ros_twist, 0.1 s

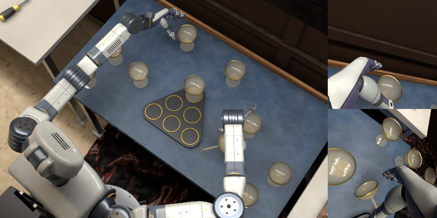R 567 -293 887, 0 44 -90, -19 -88 -43, 96, tips 15 -13 123, 21 105 124, 4 106 126, -13 107 122, -27 102 104. L 836 186 908, 30 -74 -61, -92 -38 0, 96, tips 15 13 123, 21 -104 125, 4 -106 125, -13 -107 122, -28 -104 102. Base. Camera 39 -521 2560, 26 28 -92, 65 -76 -5

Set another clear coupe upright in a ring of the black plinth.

right_twist: {linear: {x: 0.012, y: 0.005, z: -0.056}, angular: {x: -0.02, y: 0.57, z: -0.43}}
right_gripper: {position: 0.096}
right_thumb: {thumb_x: 0.000, thumb_y: 0.000, thumb_z: 0.000}
right_index: {index_x: 0.000, index_y: 0.000, index_z: 0.000}
right_middle: {middle_x: 0.000, middle_y: 0.000, middle_z: 0.000}
right_ring: {ring_x: 0.000, ring_y: 0.000, ring_z: 0.000}
right_little: {little_x: 0.000, little_y: 0.000, little_z: 0.000}
left_twist: {linear: {x: 0.000, y: 0.000, z: 0.000}, angular: {x: 0.00, y: 0.00, z: 0.00}}
left_gripper: {position: 0.096}
left_thumb: {thumb_x: 0.000, thumb_y: 0.000, thumb_z: 0.000}
left_index: {index_x: 0.000, index_y: 0.000, index_z: 0.000}
left_middle: {middle_x: 0.000, middle_y: 0.000, middle_z: 0.000}
left_ring: {ring_x: 0.000, ring_y: 0.000, ring_z: 0.000}
left_little: {little_x: 0.000, little_y: 0.000, little_z: 0.000}
cmd_vel: {linear: {x: 0.000, y: 0.000}, angular: {z: 0.00}}
